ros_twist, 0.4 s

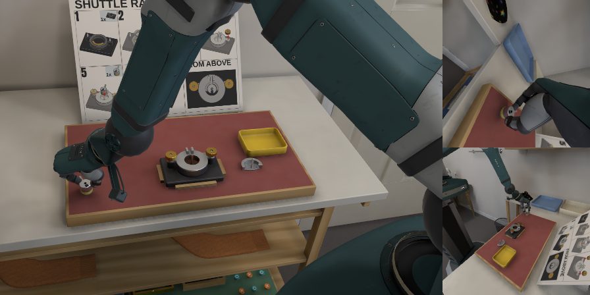R 627 221 60, 34 -26 -90, 62 79 0, 8, tips 16 30 124, 15 62 125, 7 45 62. Base. Camera -46 398 689, 63 -47 -62, -53 -84 9

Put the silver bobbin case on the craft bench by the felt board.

twist: {linear: {x: 0.000, y: 0.001, z: -0.007}, angular: {x: 0.00, y: 0.00, z: 0.00}}
gripper: {position: 0.000}
thumb: {thumb_x: 0.000, thumb_y: 0.000, thumb_z: 0.000}
index: {index_x: 0.000, index_y: 0.000, index_z: 0.000}
middle: {middle_x: 0.000, middle_y: 0.000, middle_z: 0.000}
cmd_vel: {linear: {x: 0.000, y: 0.000}, angular: {z: 0.000}}
